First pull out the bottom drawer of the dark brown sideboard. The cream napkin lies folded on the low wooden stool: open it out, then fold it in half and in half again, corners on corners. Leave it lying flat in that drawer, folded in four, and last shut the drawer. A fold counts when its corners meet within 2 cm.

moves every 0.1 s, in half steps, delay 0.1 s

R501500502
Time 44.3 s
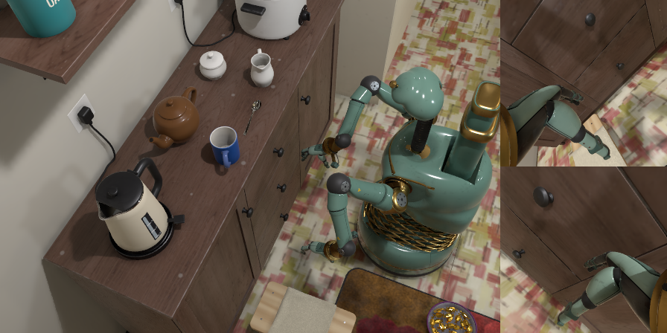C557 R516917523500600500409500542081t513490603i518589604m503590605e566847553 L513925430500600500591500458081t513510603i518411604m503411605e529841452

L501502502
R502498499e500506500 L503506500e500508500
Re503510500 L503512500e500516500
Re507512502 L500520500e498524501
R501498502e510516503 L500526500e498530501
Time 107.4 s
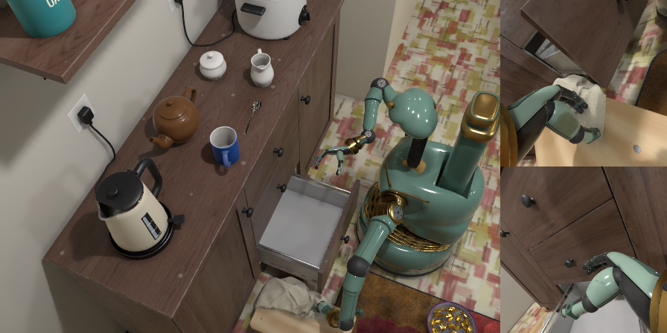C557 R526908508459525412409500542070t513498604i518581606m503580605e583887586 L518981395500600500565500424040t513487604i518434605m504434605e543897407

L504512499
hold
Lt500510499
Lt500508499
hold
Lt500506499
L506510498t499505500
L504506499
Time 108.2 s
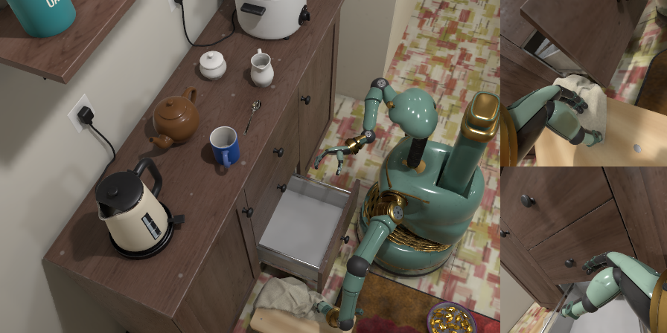C557 R526908508459526412409500542070t513498604i518581606m503580605e583887586 L518981395500600500565500424045t513491604i518434605m504434605e542897407

L504504499t499504500
Lt500503500
Lt500502500
Lt500501500
hold
Lt500500501
Lt500499500
hold
Lt500498500
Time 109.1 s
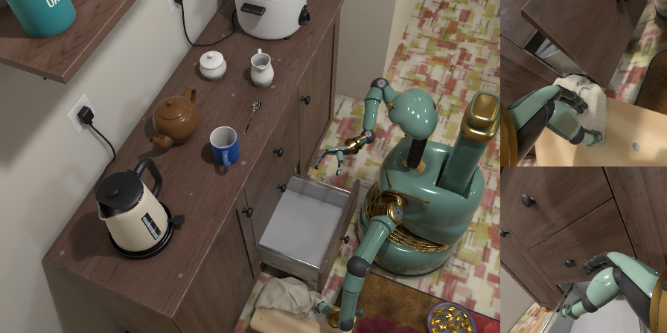C557 R526908508459526412409500542070t513498604i518581606m503580605e583887586 L518981394500600500565500424044t512491604i518434605m504434605e543896407

Lt500497500
hold
Lt500496500
hold
Lt501495500
hold
Lt501494500
hold
Lt501493500
hold
Lt501493500
Lt501493500
Lt501493500
Lt501493500
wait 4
Lt501494499
hold
hold
Lt501496500
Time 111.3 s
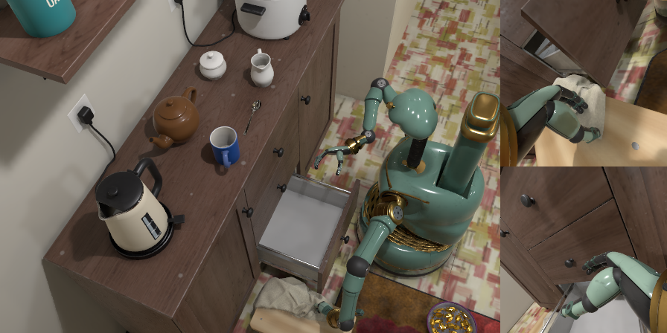C557 R526908508459526412409500542070t513498604i518581606m503580605e583887586 L518981394500600500565500424039t513485604i518434605m504434605e543896407

Lt501497500
hold
Lt501498500
hold
Lt500499500
hold
hold
Lt501500500
hold
Lt500501500
hold
hold
Lt500501501
hold
Lt500502501
hold
hold
hold
Lt500503500
hold
hold
Lt500503500
hold
Lt500504500
hold
hold
hold
Lt500504501
hold
hold
Lt500505501
hold
Lt500505500
hold
hold
hold
Lt500505500
hold
hold
Lt499506501
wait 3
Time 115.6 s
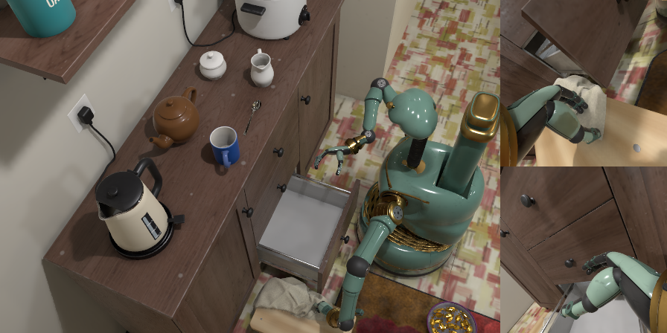C557 R526908508459526412409500542070t513498604i518581606m503580605e583887586 L518981395500600500565500424041t513488605i518434605m504434605e543897407

hold
hold
hold
hold
Lt499506500
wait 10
Lt499506500
hold
hold
hold
L504504499t500505500
hold
L503502500
Lt500504500
Lt500503500
hold
Lt500502500
L503502500t501501500
hold
Lt501500500
hold
hold
Lt501499501
hold
L503504500
L503504500t501499500
hold
L501502502t501498500
hold
hold
L501502502500498500500
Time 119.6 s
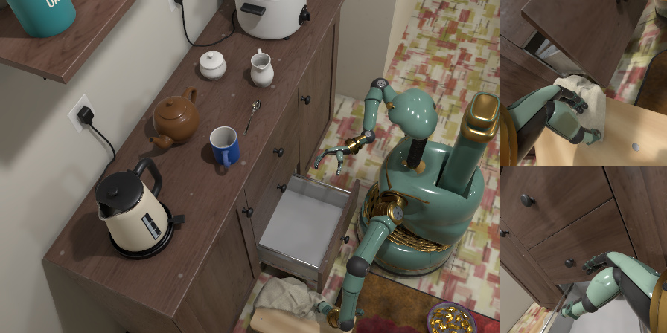C557 R526908508459526412409500542070t513498604i518581606m503580605e583887586 L518981394500600500565500424042t512488605i518434605m504434605e542896407

L501502502499498498500t502498500
L501502502499498498500t502497500
hold
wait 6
L503500500497500500500
Lt502497500
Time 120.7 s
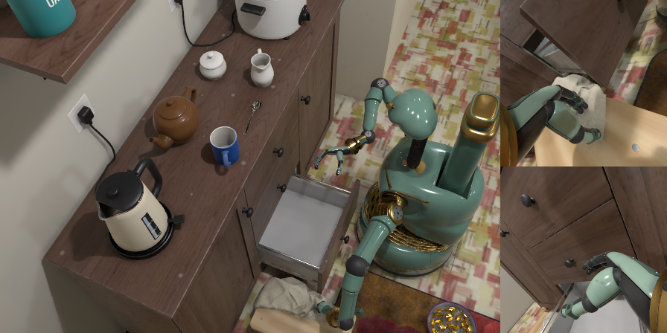C557 R526908508459526412409500542070t513498604i518581606m503580605e583887586 L518981395501600499566499425041t513487605i518434605m504434605e542896407

L501500502
hold
hold
Lt499500500
hold
Lt499501500
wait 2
Lt499502500
Li500501500
L500502500
hold
Lt499497500i500504500m500503500
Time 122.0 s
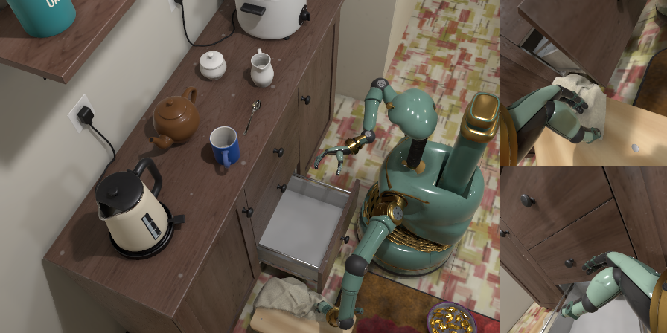C557 R526908508459526412409500542070t513498604i518581606m503580605e583887586 L518981395501600498566498425040t513487605i518435605m504434605e542895407

Lt500495500i500505500m500505500
Li500505500m500505500
L503502500t500495500i500506500m500505500
Lt500496500i500506500m500505500
Lt500496500i500506500m500505500
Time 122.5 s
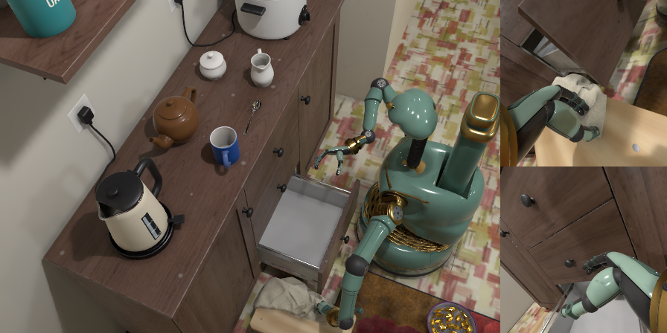C557 R526908508459526412409500542070t513498604i518581606m503580605e583887586 L518981394501600498566498425031t513483605i518440606m504440605e542895407

Lt500495500i500506500m500505500
Lt500495500i500506500m500505500
Lt500495500i500506500m500505500
Lt500495500i500507500m500505500
Lt500494500i500507500m500505500
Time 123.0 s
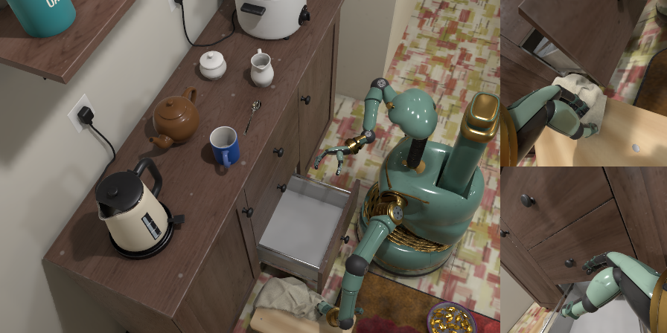C557 R526908508459526412409500542070t513498604i518581606m503580605e583887586 L518981395501600498566498425018t513477605i518448606m504447605e542895407

Lt500494500i500508499m500505500
L503502500500500500500t500494500i500508499m500505500
Lt500494500i500507499m500505500
Lt500494500i500506499m500505500
Lt500493500m500506500
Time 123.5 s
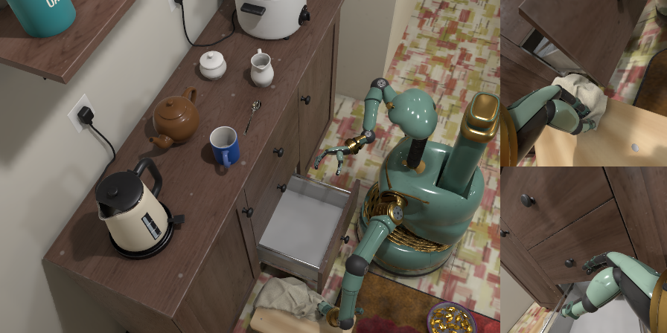C557 R526908508459526412409500542070t513498604i518581606m503580605e583887586 L519981394501600498566498425002t512470605i518457606m504455606e542895407

Lt500491499m500506499
Lt501485495i499509496m500504497
Lt503473488i497517492m501508495
Lt505463480i496523487m501512493
hold
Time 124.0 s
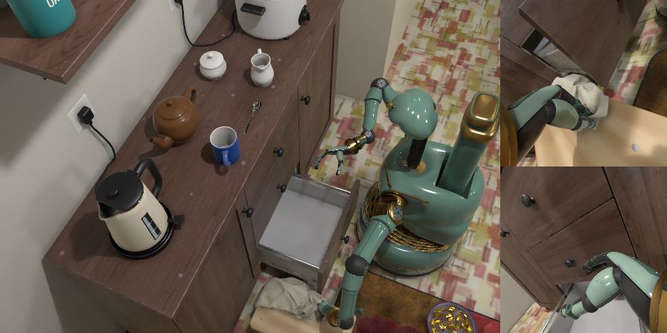C557 R526908508459526412409500542070t513498604i518581606m503580605e583887586 L519981395502600498566498425000t512469606i519460605m504459605e542895407

Lt505464481i496521488
hold
hold
hold
L500500500
hold
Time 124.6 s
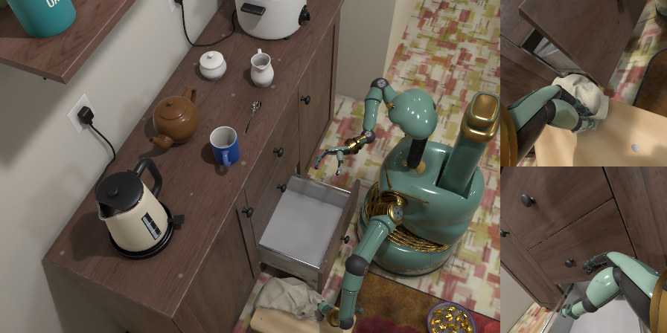C557 R526908508459526412409500542070t513498604i518581606m503580605e583887586 L518981395502600498566498425000t511469606i518460605m504460605e542895407

hold
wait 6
L498488501500498500500
L495472504
L491454505501496502500
L488442507502494503500
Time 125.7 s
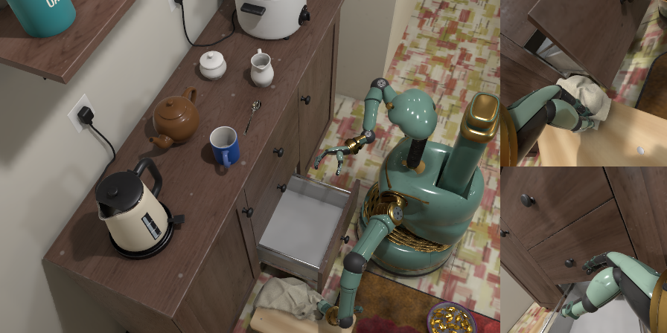C557 R526908508459526412409500542070t513498604i518581606m503580605e583887586 L518977395501600498567498426000t511468606i518460605m504460605e540893409

L482428509502494503500
L479418512503492500500
L476416514504490502500
L472416517505488506500
L469418519506488508500
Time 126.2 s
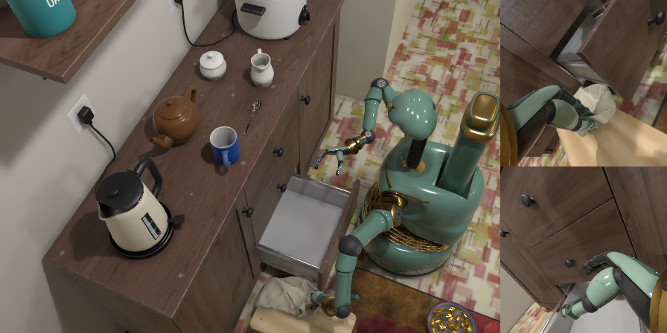C557 R526908508459526412409500542070t513498604i518581606m503580605e583887586 L512956398499600501573501431000t511468606i518460605m504460605e536879417

L469418522505488506500
L469420522505488506500e498460540
L468420520506488508500
L468420520506488508500
L469420522505488506500
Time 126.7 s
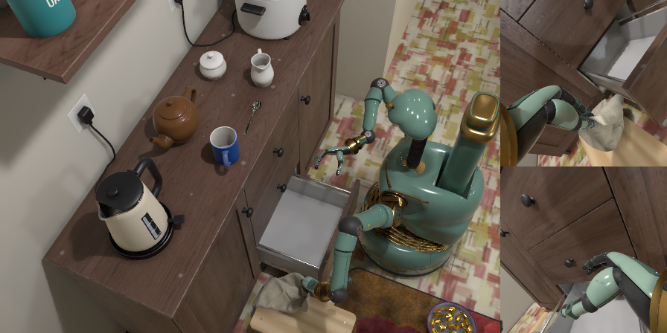C557 R526908508459526412409500542070t513498604i518581606m503580605e583887586 L503934404492600505580509441000t511468606i518461605m504460605e537866427

L469420522505488506500
L468420520506490508500e505478532
L471430518505490506500
L477444516504492505500
L489466509
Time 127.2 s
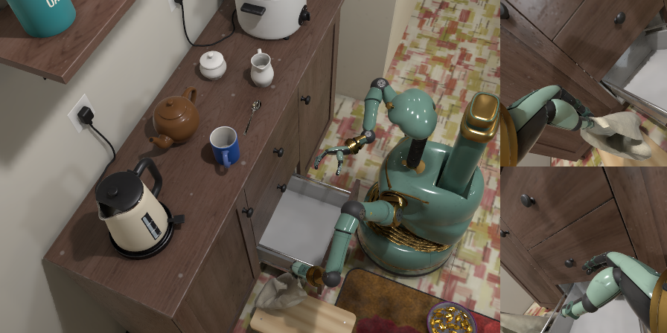C557 R526908508459526412409500542070t513498604i518581606m503580605e583887586 L494913409486599508585516450000t511468606i518461605m504460605e539858437

L497488502501498502500
hold
hold
hold
hold
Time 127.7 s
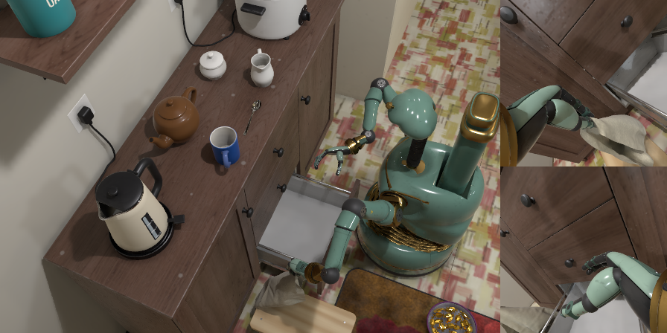C557 R526908508459526412409500542070t513498604i518581606m503580605e583887586 L493911410486599509586517451000t511468606i518461605m504460605e540857438

L503496500
R501502502e497502500 L503494500e497496500
Re496500501 L501490502e497490500
L501486502e497488500
Re494500499 L500482500e497486500
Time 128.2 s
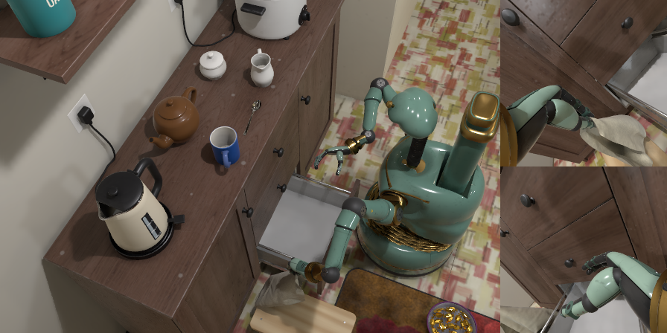C557 R526908508459526412409500542070t513498604i518581606m503580605e583887586 L493909410485599509586517451000t511468606i518461605m504460605e540855438

Re493500501 L502480499e499482498
Re493498501 L503478500e499478498
Re494498499 L501474502e497476500
Re494498499 L501470502e497472500
Re494498499 L501466502e497470500
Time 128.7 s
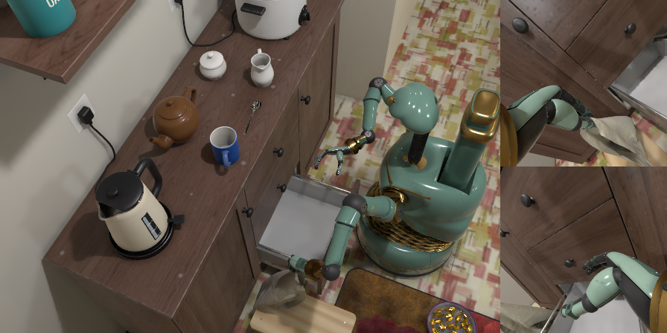C557 R526908508459526412409500542070t513498604i518581606m503580605e581886586 L493903410485599509586517451000t511468606i518461605m504460605e540850438

Re494496499 L502464499e499468498
Re496496498 L502464499e499466498
Re496494498 L503462500e497462500
Re498494497 L501458502e497460500
Re499494496 L501456502e497460500
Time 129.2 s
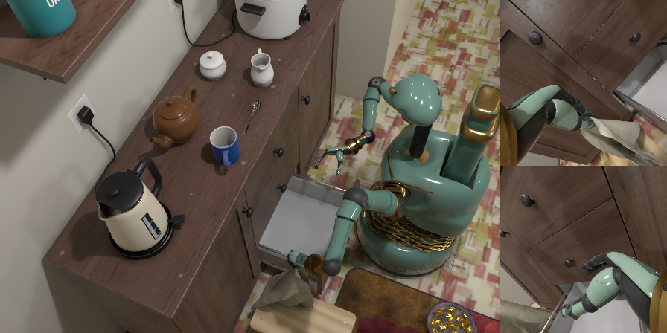C557 R526908508459526412409500542070t513498604i518581606m503580605e581885586 L493893410485599509586517451000t511468606i518461605m504460605e540840438

Re499492496 L501456502e497460500
Re501492494 L503456500e499460498
Re501492494 L503454500e499460498
Re502490493 L501454502e500460500
Re502490493 L501454502e500460500
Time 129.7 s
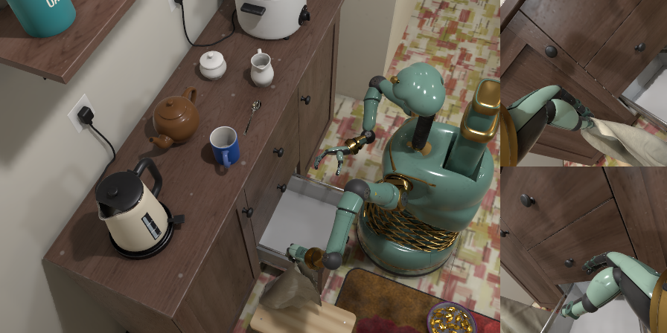C557 R526908508459526412409500542070t513498604i518581606m503580605e581883585 L493881410485599509586517451000t511468606i518461605m504460605e540828438

Re502490493 L500456500e499462498
Re504488492 L502456499e497462500
Re504486492 L503458500e497460500
Re503486490 L501458502e497460500
Re503486490 L501458502e497462500
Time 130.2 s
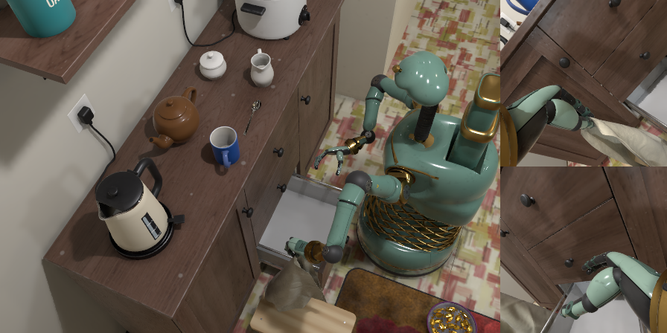C557 R526908508459526412409500542070t513498604i518581606m503580605e582880584 L493869410485599509586517451000t511468606i518461605m504460605e540817438

Re504486489 L503460500e497462500
Re504484489 L503460500e497460500
Re503484488 L503460500e497460500
Re503484488 L501462502e497462500
Re503484488 L501466502e496464498
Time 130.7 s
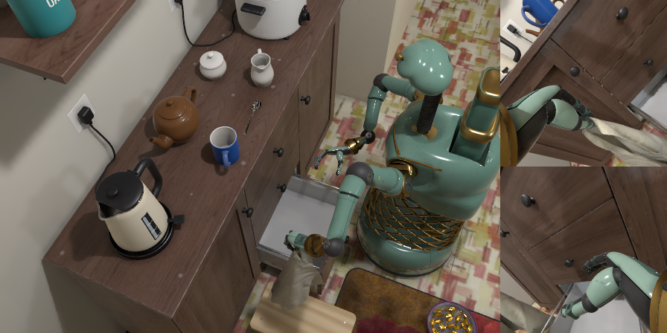C557 R526908508459526412409500542070t513498604i518581606m503580605e584876581 L493858410485599509586517451000t511468606i518461605m504460605e540806438

Re504482486 L503468500e496464498
R500498500e502484486 L503468500e496468498
Re501486489 L501472502e497474500
Re500488490 L501476502e497478500
Re501490492 L503478500e497480500
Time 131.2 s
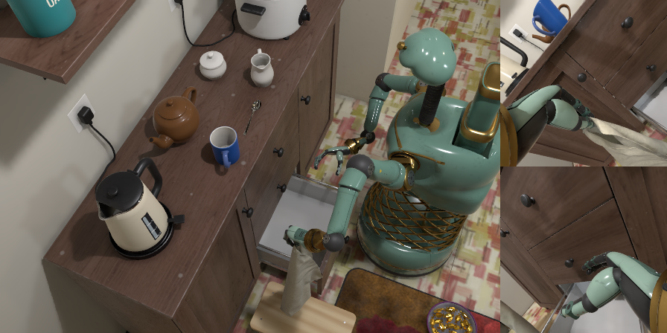C557 R526908508459526412409500542070t513498604i518581606m503580605e585871578 L493850410486599509586517451000t511468606i518461605m504460605e540796438

L503480500e499484498
L503484500e499488498
R501498502 L501486502e497492500
L501490502e497496500
hold
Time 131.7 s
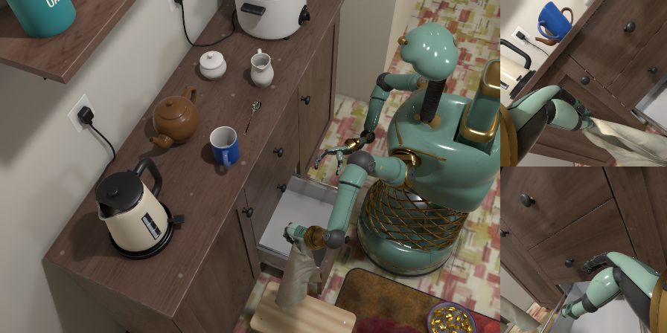C557 R526908508460526412409500542070t513498604i518581606m503580605e586869576 L493846410486599509586517451000t511468606i518461605m504460605e540792438

hold
hold
hold
hold
hold
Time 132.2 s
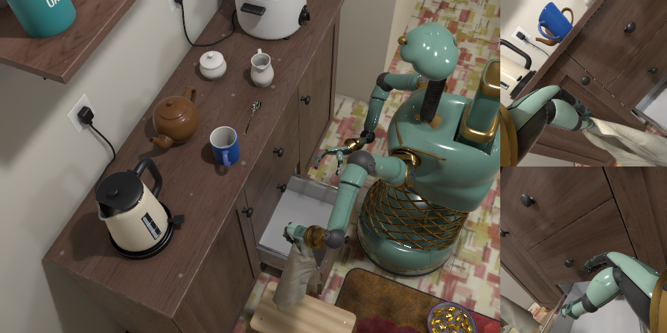C557 R526908508459526412409500542070t513498604i518581606m503580605e586869576 L493846410486599509586517451000t511468606i518461605m504460605e540792438

hold
hold
hold
hold
hold
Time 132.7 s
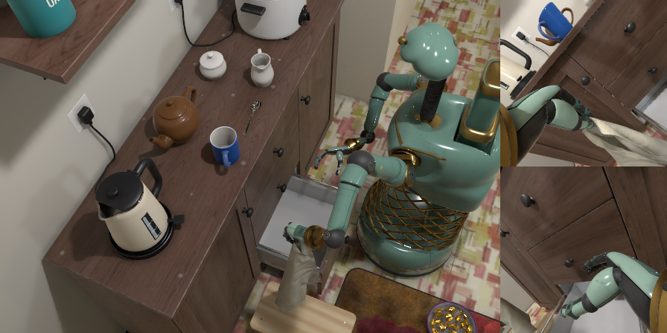C557 R526908508459526412409500542070t513498604i518581606m503580605e586869576 L493846410485599509586517451000t511468606i518461605m504460605e540792438

hold
hold
hold
hold
hold
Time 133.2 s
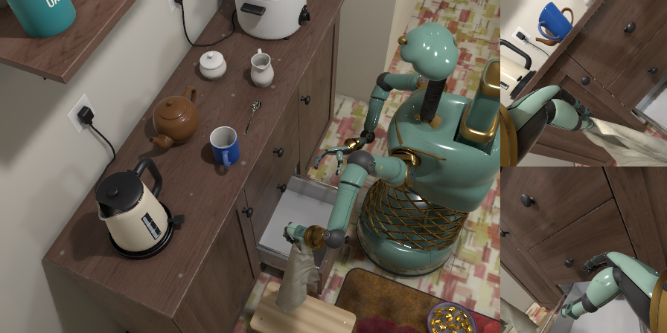C557 R526908508459526412409500542070t513498604i518581606m503580605e586869576 L493846410485599509586517451000t511468606i518461605m504460605e540792438

hold
hold
hold
hold
hold
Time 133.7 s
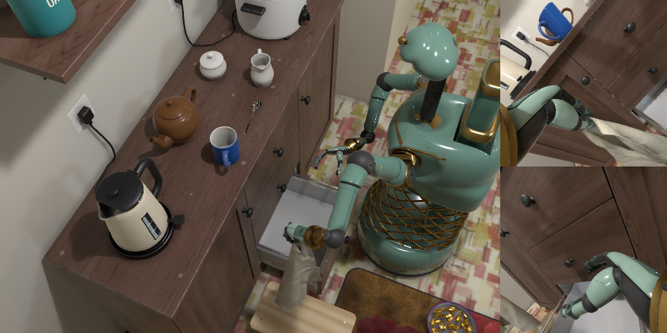C557 R526908508459526412409500542070t513498604i518581606m503580605e586869576 L493846410485599509586517451000t511468606i518461605m504460605e540792438

hold
hold
hold
hold
hold
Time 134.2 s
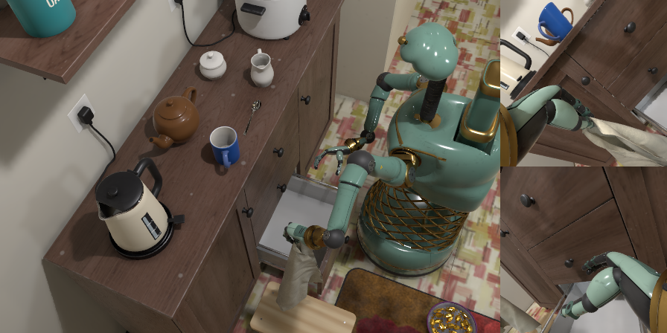C557 R526908508459526412409500542070t513498604i518581606m503580605e586869576 L493846410485599509586517451000t511468606i518461605m504460605e540792438

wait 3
Le488508504
Le473518514
Le462526517
Le460530517
L503500500e463534514
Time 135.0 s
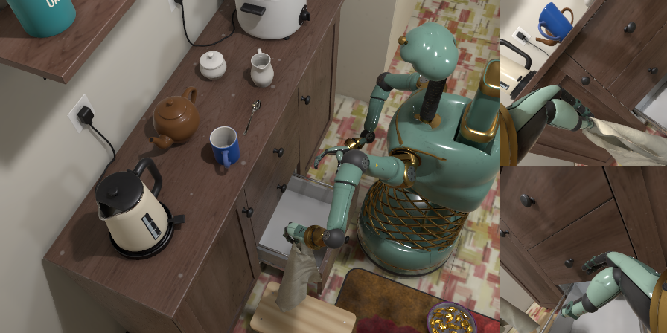C557 R526908508459526412409500542070t513498604i518581606m503580605e586869576 L493846410486599509586517451000t511468606i518461605m504460605e536795441

L503496500501496502500e474526513
L501488504501492502500
L499480506500486500500
L499474508499478498500
L497466510499472498500
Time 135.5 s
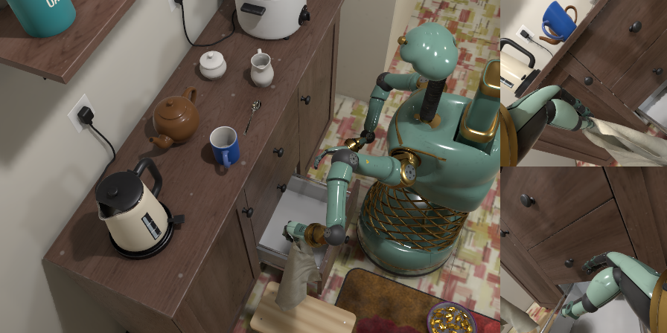C557 R526908508459526412409500542070t513498604i518581606m503580605e586869576 L492843410485598508588517456000t510468606i518461604m504460605e531798445

L497458510499466498500
L496456511499464498500
L496456514499462498500e500500551
L497460515499462498500e498506552
L499464518500464497500e500506551
